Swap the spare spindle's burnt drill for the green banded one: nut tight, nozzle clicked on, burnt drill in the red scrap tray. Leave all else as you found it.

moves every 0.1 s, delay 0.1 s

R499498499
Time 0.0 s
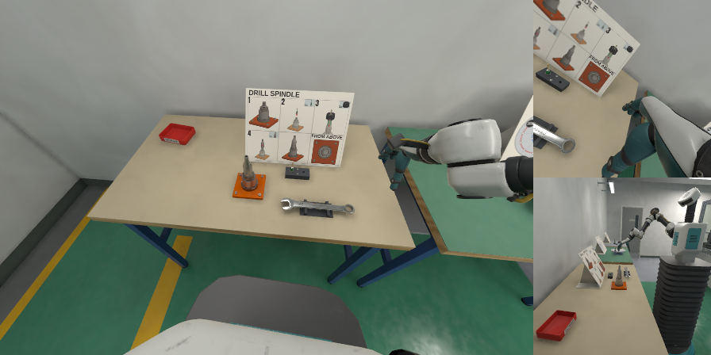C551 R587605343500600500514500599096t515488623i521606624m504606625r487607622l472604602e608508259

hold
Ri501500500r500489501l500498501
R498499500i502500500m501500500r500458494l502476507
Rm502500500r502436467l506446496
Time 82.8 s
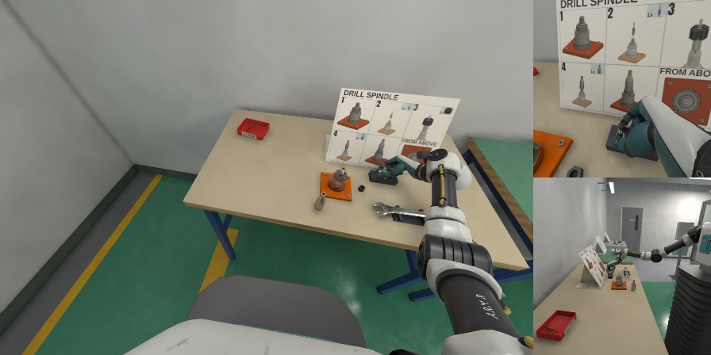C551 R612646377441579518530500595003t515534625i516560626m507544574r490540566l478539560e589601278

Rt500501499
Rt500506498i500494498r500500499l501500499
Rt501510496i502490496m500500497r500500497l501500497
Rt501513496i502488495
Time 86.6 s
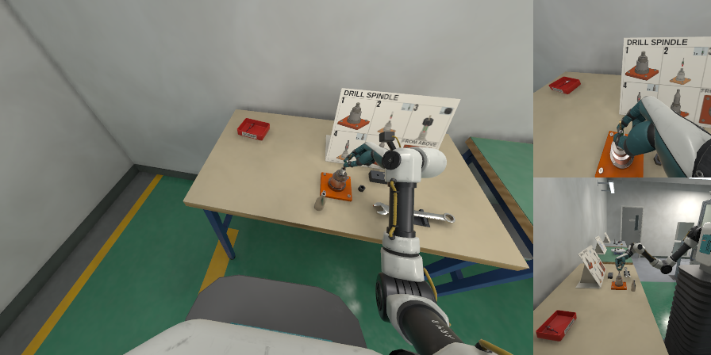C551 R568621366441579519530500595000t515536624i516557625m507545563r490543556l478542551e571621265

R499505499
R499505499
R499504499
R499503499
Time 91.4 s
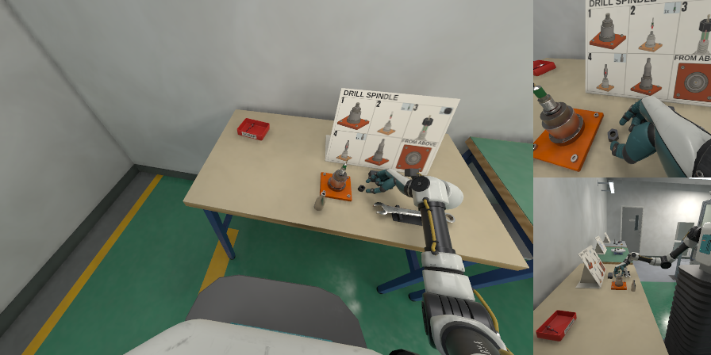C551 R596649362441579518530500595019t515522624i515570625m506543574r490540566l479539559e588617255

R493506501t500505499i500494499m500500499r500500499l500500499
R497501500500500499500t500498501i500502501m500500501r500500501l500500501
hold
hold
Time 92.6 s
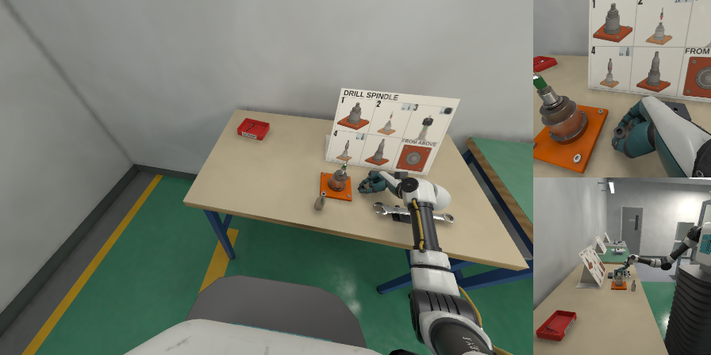C551 R593653363441579518529500596009t515529625i515563626m506543574r490540566l478539559e584619256

Rt501513496
Rm500500497r500500497
Rm500500497r500500497l500500498
Rm500500497l501500498
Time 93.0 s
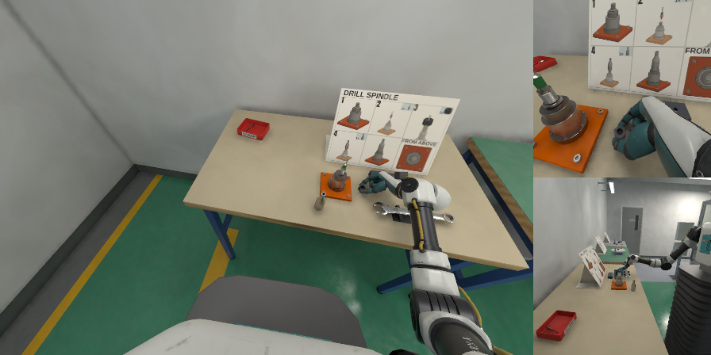C551 R593653363441579518529500596008t515530624i515562626m506544570r490540562l479539556e584619256

Ri502488496m500500497r500500497l501501498
Rm500500497r500500497l500501498
hold
Rm500500497r500501497l500500498
hold
R500499499m500500497l500501498
hold
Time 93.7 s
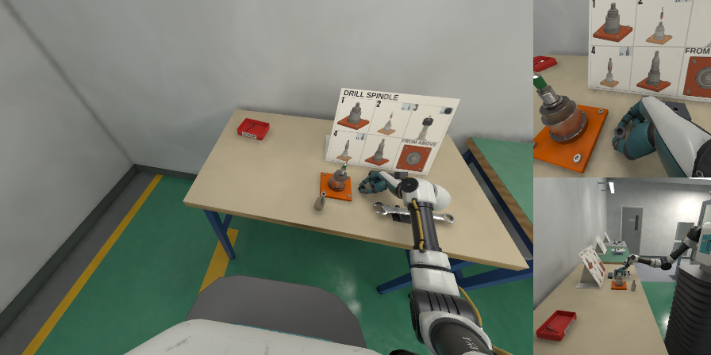C551 R593653363441579518529500596008t515530624i516562626m507544565r490541557l479540553e584619256

Rm500501498r499501499
R499498499
hold
R499497499r500502499
R499491499
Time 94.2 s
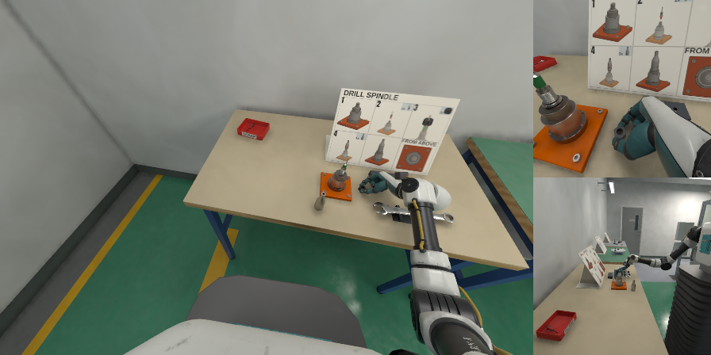C551 R594653363441579518529500596008t515530624i516562625m507545563r490542556l478541551e585619256

R498482499
R498470499
R499460499
R500449500
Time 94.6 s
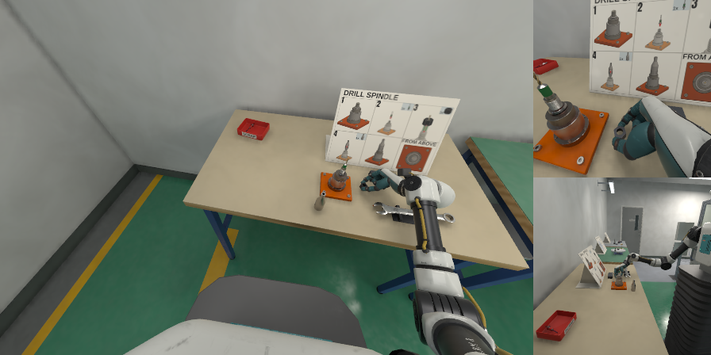C551 R593648363441579518529500596008t515530624i516562625m507545563r490543556l478541551e586618255

R499443500
R499441500
R498441499
R495441500
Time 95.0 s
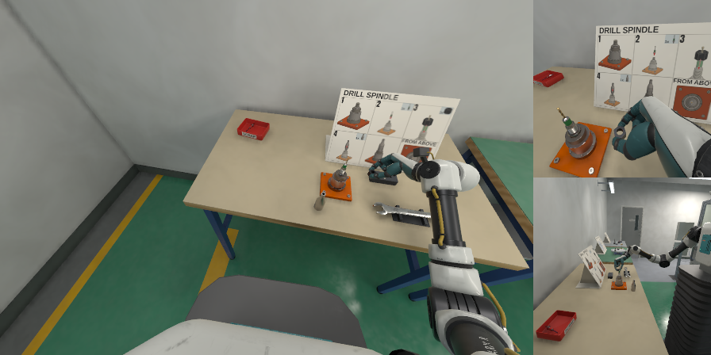C551 R593627363442579518530500596008t515530624i516562625m507545563r490543556l478541551e591613257

R490443500500501501500
R475452502
R461463504500500500500
R449476506
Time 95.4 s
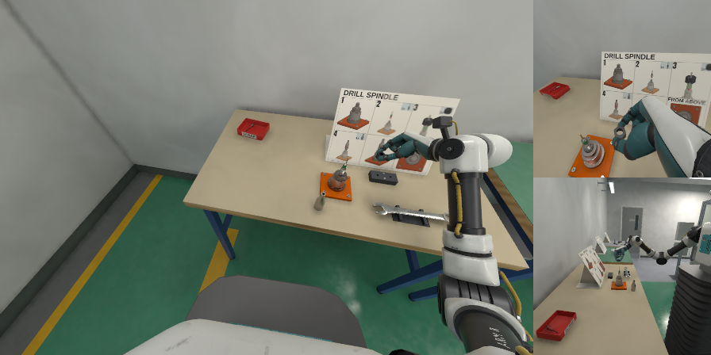C551 R590606363441579519531500595008t515530624i516562625m507545563r490543556l478541551e594609262

R447489506
R458506505
R473519503
R488527500
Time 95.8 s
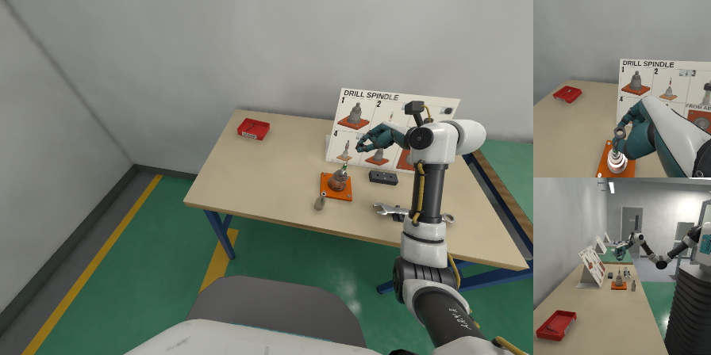C551 R571602366441579519530500595008t515530624i516562625m507545563r490543556l478541551e578615272

R496528499
R499526499
R499523499
R498518499
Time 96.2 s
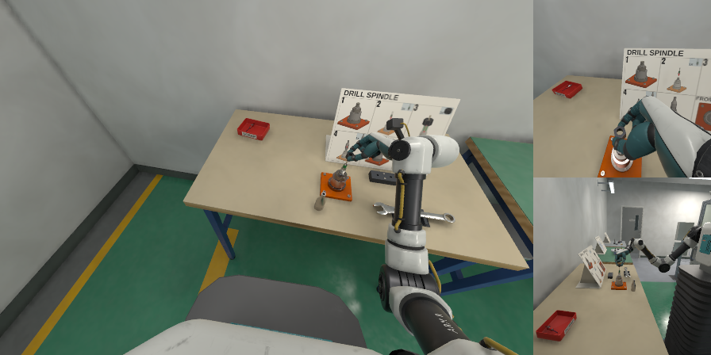C551 R569613366441579519530500595008t515530624i516562625m507545563r490543556l478541551e573619268

R498513499
R499511499
R499510499
R499510499
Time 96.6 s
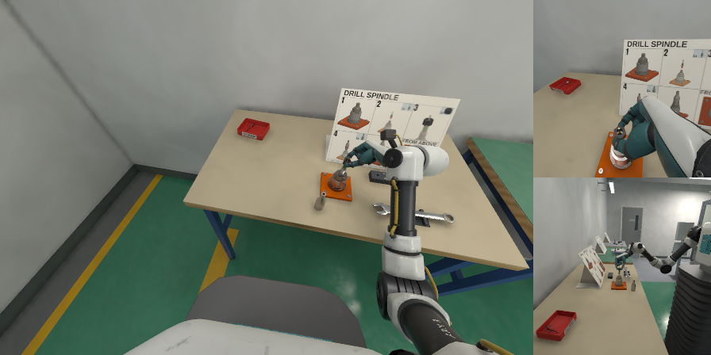C551 R569620366441579518530500595008t515530624i516562625m507545563r490543556l478541551e572621265

R498510499
R498510499
R499509499
hold
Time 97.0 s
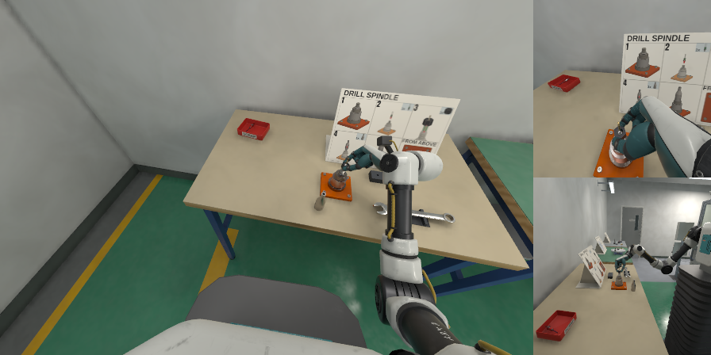C551 R568624366441579519530500595008t515530624i516562625m507545563r490543556l478541551e571622264

R499500500
hold
hold
R500498499t502512497
